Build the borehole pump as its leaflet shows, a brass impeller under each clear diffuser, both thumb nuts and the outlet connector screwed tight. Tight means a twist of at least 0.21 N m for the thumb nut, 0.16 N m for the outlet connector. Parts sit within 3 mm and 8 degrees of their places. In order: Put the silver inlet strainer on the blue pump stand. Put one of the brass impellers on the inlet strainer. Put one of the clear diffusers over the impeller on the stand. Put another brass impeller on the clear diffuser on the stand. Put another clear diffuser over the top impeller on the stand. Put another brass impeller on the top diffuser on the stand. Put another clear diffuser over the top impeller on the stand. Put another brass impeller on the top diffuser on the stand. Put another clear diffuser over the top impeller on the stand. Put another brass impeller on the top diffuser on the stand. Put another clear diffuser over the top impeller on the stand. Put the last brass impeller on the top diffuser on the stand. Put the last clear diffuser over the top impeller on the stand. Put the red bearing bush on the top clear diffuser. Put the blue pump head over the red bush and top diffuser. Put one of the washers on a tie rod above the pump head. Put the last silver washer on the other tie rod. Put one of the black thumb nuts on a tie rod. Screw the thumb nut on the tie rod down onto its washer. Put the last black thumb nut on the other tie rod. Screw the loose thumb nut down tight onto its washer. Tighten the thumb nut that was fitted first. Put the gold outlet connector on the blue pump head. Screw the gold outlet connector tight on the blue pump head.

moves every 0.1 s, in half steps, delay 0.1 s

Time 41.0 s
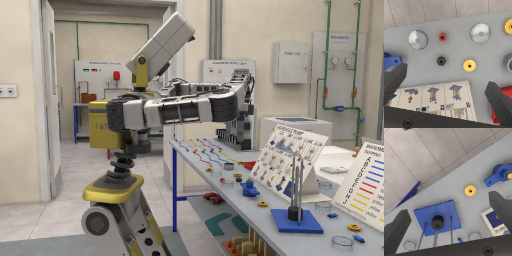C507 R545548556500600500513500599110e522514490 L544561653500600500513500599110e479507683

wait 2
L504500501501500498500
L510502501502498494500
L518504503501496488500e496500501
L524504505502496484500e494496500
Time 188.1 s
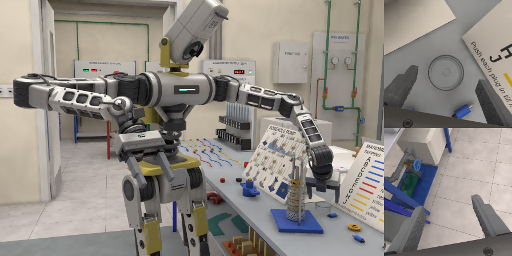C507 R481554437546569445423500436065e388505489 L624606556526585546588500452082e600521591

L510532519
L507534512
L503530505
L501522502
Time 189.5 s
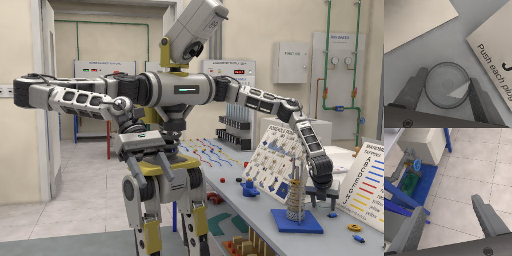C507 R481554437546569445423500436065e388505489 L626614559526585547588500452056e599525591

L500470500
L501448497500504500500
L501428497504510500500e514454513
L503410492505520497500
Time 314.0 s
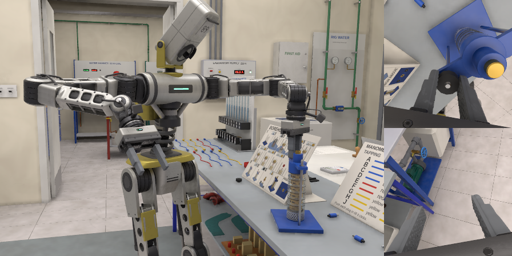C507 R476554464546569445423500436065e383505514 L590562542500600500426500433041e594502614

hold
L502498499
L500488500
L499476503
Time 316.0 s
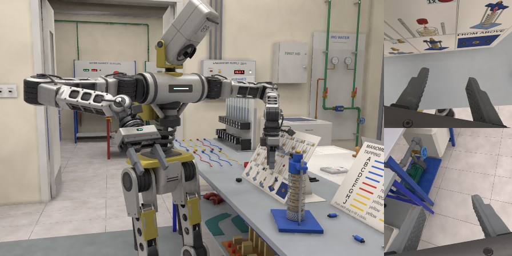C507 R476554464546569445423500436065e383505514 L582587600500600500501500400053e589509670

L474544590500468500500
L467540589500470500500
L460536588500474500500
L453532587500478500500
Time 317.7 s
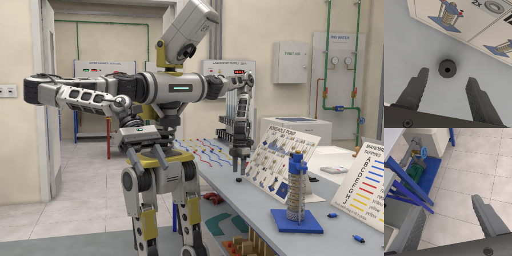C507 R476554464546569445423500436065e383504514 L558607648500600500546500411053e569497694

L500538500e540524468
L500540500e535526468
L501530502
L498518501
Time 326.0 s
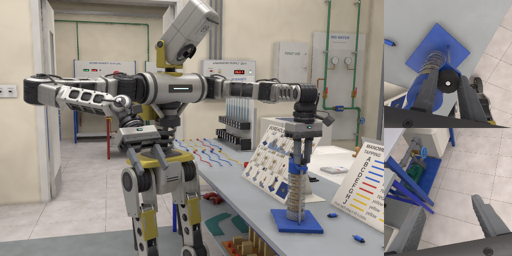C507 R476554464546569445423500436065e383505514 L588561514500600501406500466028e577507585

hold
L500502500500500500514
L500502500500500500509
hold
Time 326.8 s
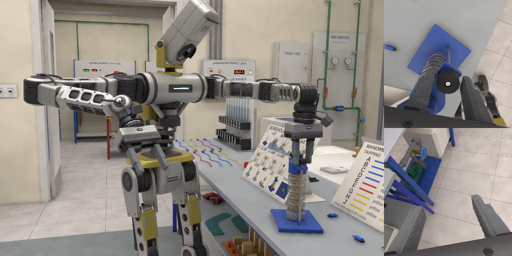C507 R476554464546569445423500436065e383505514 L588561514500600501407500462037e577507585

L500500500500396500500e500500500
L500500500500392500500
L500498500500392500500
L498500501500392500500e502498499
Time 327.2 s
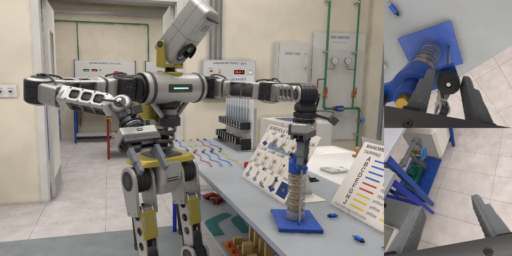C507 R476554464546569445423500436065e383504514 L588561514500600500460500408037e577507585

L500500500500392500500
L500500500500392500500
L500500500500392500500
L500500500500392500500e502496504
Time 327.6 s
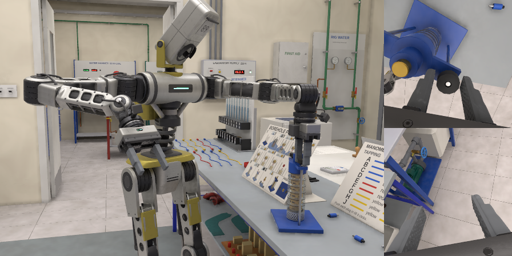C507 R476554464546569445423500436065e383505514 L588561514500600500540500408037e577508585

L500500500500392500500
L500500500500392500500
L500500500500392500500
L500500500500392500500
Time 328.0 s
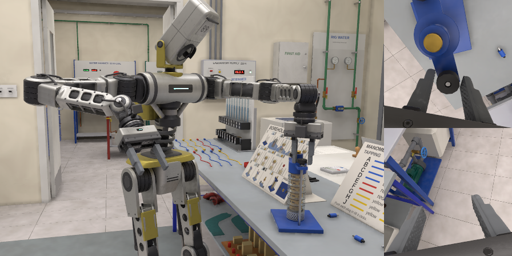C507 R476554464546569445423500436065e383505514 L588561514500600500594500466037e578507586

L500502500500392500500
L500500500500392500500e500496496
L500500500500392500500
L500498500500392500500
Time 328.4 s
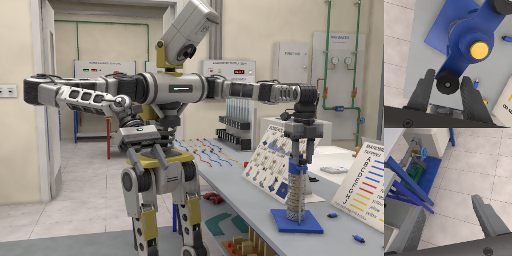C507 R476555464546569445423500436065e383505514 L588561514500600500589500545037e578508585

L500500500500392500500
L500500500500392500500
L500502500498392501500e503496501
L500500500498392501500
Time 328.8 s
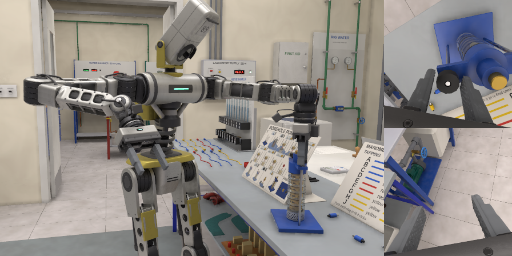C507 R476554464546569445423500436065e383505514 L588561514500600500528500596037e578508585

L500498500500392500500
L500502500500392500500
L500500500500392500500
L500500500500396500500
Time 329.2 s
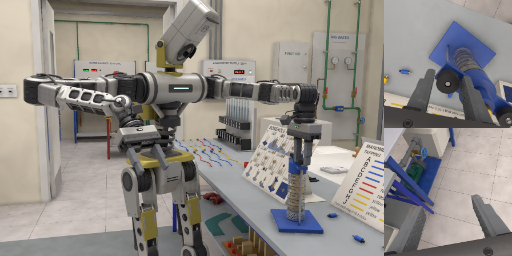C507 R476554464546569445423500436065e383505514 L588561514500600500450500586037e577509585

L500500500500416500500e499500498
L500500500500440500500
L500500500500466500500
hold
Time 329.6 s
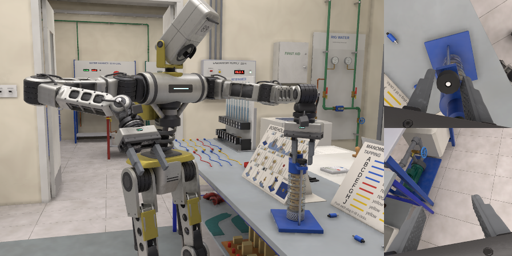C507 R476554464546569445423500436065e383505514 L588561514500600500411500546037e577509585

hold
L500500500500502500476
hold
L500500500500500500500
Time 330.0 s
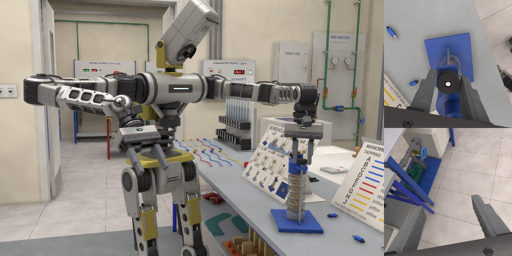C507 R476554464546569445423500436065e383505514 L588561514500600500411500545028e577509585

hold
L500500500500508500500
L500500500500546500500
L500500500500586500500
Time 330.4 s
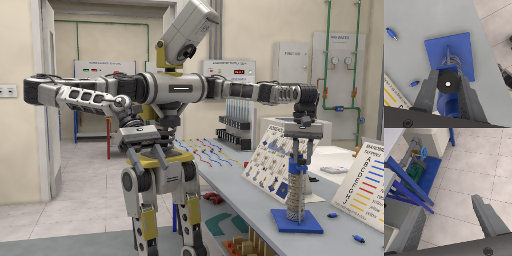C507 R476554464546569445423500436065e383505514 L588561514500600500418500557028e577509585

L500500500500604500500e502490499
L500500500500606500500
L500500500500608500500
L500500500500608500500
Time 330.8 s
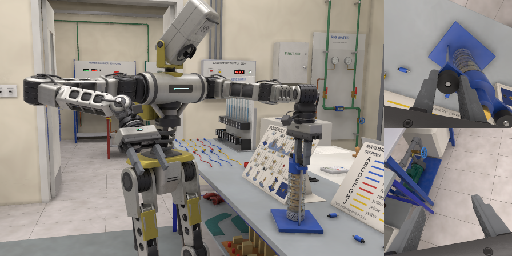C507 R476554464546569445423500436065e383505514 L588561514500600500483500599028e577508585

L500500500500608500500
L500500500500608500500
L500500500500608500500e501494502
L500500500500608500500
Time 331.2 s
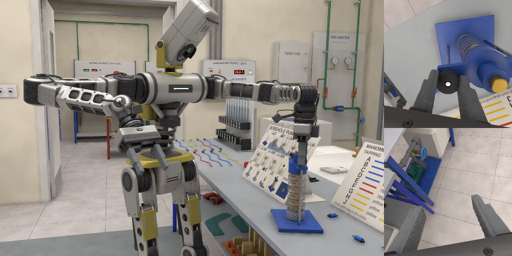C507 R476554464546569445423500436065e383505514 L588561514500600500560500580028e578508585

L500500500500608500500
L500500500500608500500
L500500500500608500500
L500500500500608500500e500494500
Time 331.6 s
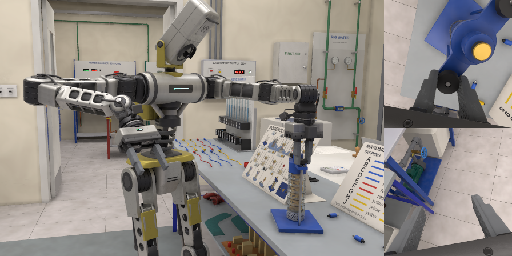C507 R476554464546569445423500436065e383505514 L588562514500600500599500511028e577508585

L500500500500608500500
L501500502500608500500
L501500502500608500500
L501500502500608500500
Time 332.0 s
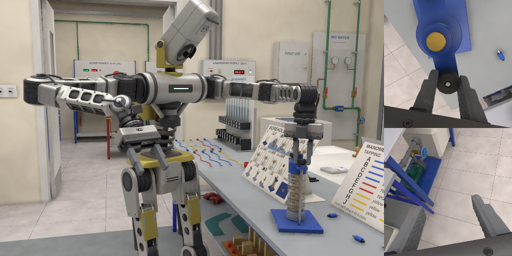C507 R476554464546569445423500436065e383505514 L588562514500600500576500435028e578508585

L500500500500608500500e499492498
L500500500500608500500
L500500500500608500500
L501500502500610500500
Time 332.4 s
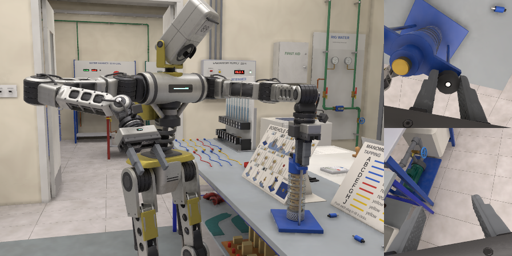C507 R476554464546569445423500436065e383505514 L588562514500600500506500400028e577507585

L500500500500610500500
L500500500500608500500
L500500500500608500500e500492500
L500500500500604500500
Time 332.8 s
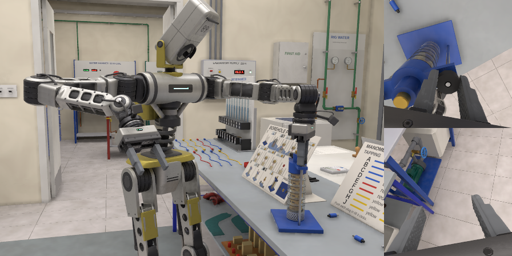C507 R476554464546569445423500436065e383505514 L588562514500600500431500428028e577507585

L500500500500586500500
L500500500500562500500
L500500500500532500500
L500500500500510500500
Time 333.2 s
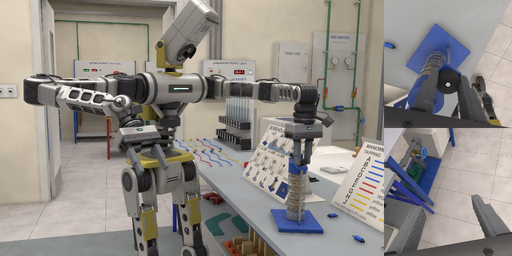C507 R476554464546569445423500436065e383505514 L588562514500600501405500468028e577507585

hold
hold
L500500500500500500515
L500500500498494501509
L500500500497456499500
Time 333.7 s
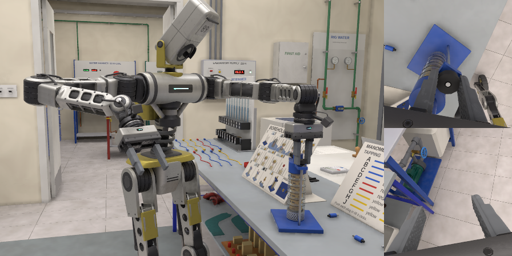C507 R476554464546569445423500436065e383505514 L588562514500600500405500468043e578507585

L501500502500414500500
L501500502500394500500e501500497
L500500500500392500500
L500500500500392500500
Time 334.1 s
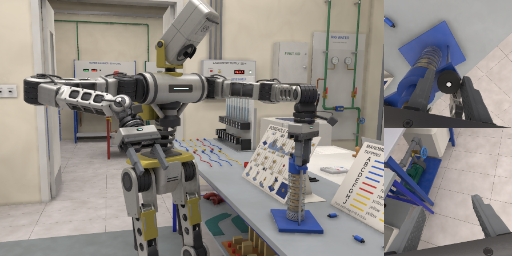C507 R476554464546569445423500436065e383504514 L588562514500600500443500418037e578507586

L500502500500392500500e500496500
L500500500500392500500
L500498500500392500500
L500500500501392502500
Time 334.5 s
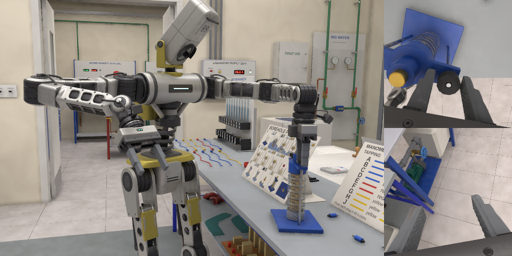C507 R476555464546569445423500436065e383505514 L588562514500600500520500402037e578507586

L500500500500392500500
L500500500500392500500
L500500500500392500500e500494500
L500500500500392500500
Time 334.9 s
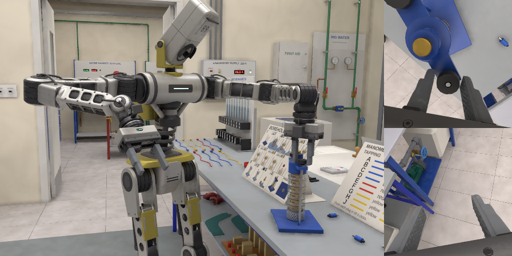C507 R476554464546569445423500436065e383505514 L588562514500600500585500447037e578507586

L500500500500392500500
L500502500501392502500
L500500500501392502500
L500500500500392500500
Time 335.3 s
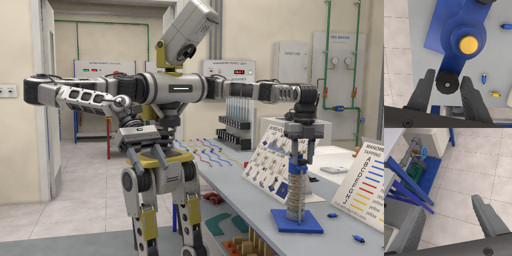C507 R476554464546569445423500436065e383505514 L588562514500600500597500526037e577508585

L500500500499392498500e503496501
L500500500500392500500
L500498500500392500500
L498500501500392500500
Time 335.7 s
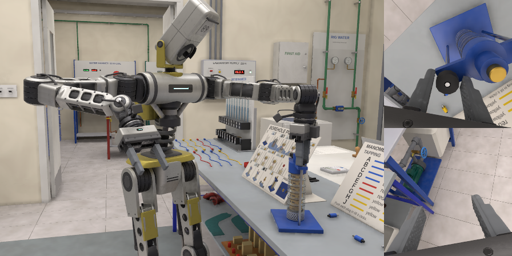C507 R476554464546569445423500436065e383505514 L588562514500600500547500588037e577508585

L500500500500394500500
L500500500500392500500e500500500
L500500500500392500500
L500500500500392500500
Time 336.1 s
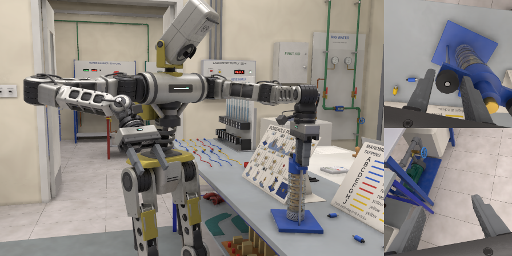C507 R476554464546569445423500436065e383505514 L588562514500600500469500595037e577509585

L500500500500396500500e501498502
L500500500500416500500
L500500500500438500500
L500500500500466500500
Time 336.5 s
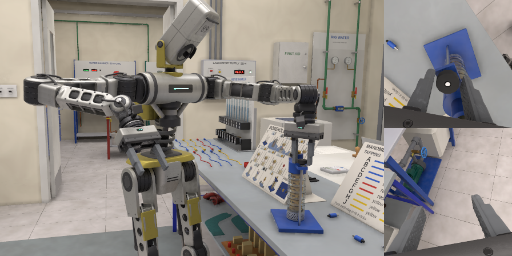C507 R476555464546569445423500436065e383505514 L588562514500600500415500553037e577509585

hold
hold
L500500500500500500476
hold
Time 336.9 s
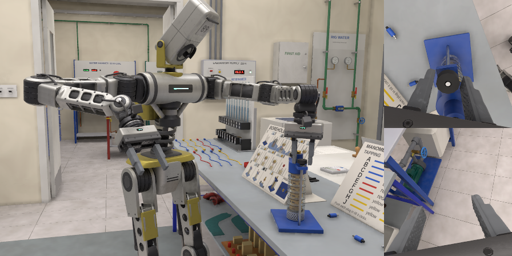C507 R476554464546569445423500436065e383505514 L588562514500600500410500545037e577509585

hold
hold
L500500500500508500500
L500500500500546500500
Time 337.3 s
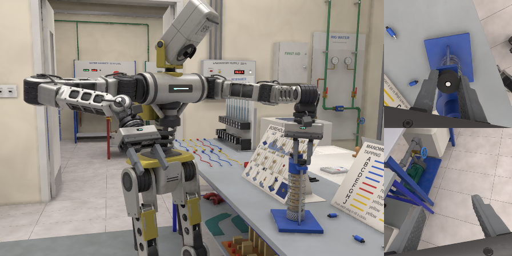C507 R476554464546569445423500436065e383505514 L588562514500600500411500545028e577509585

L500500500500586500500
L500500500500604500500
L500500500500608500500e501494502
L498500501500608500500
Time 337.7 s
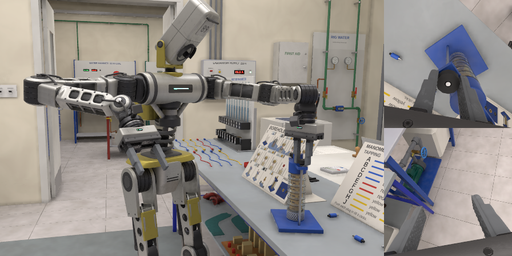C507 R476554464546569445423500436065e383505514 L588562514500600500454500589028e577508585

L498500501500608500500
L498500501500608500500
L498500501500608500500
L498500501500608500500e502492504
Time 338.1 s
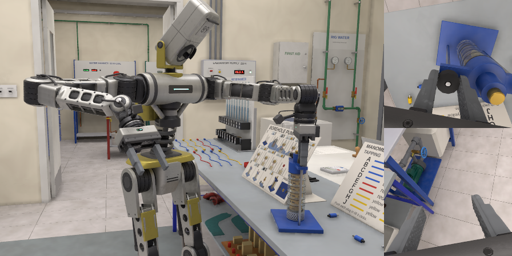C507 R476554464546569445423500436065e383505514 L588562514500600500533500594028e577509585

L499500503501608502500
L499500503501608502500
L499500503500608500500
L499500503500608500500
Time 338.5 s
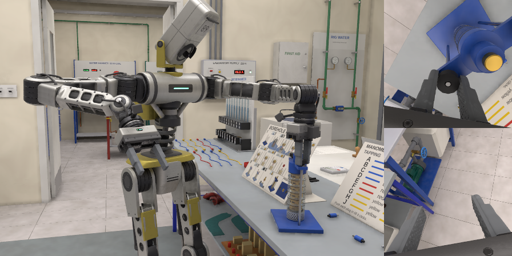C507 R476555464546569445423500436065e383505514 L588562514500600500591500541028e578508585

L499500503500608500500
L499502503502608499500e500494500
L501502502502608499500
L501502502502608499500
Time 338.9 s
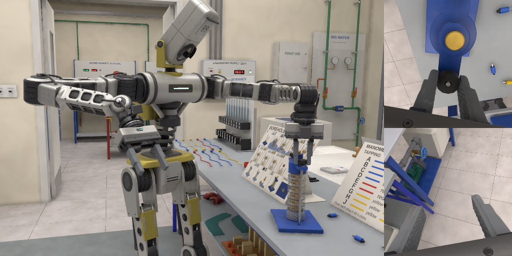C507 R476554464546569445423500436065e383505514 L588562514500600500592500461027e577507585

L501502502500608500500
L501502502500608500500
L501502502500608500500e502494499
L501502502500608500500
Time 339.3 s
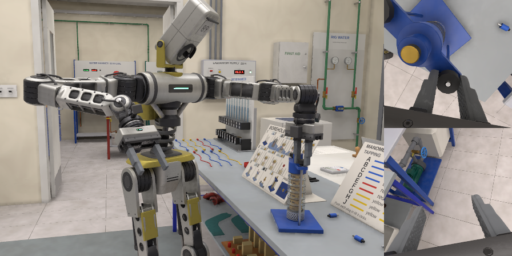C507 R476554464546569445423500436065e383505514 L588562514500600500535500406027e578507585

L501502502500608500500
L501502502500608500500
L501502502500608500500
L501502502500608500500
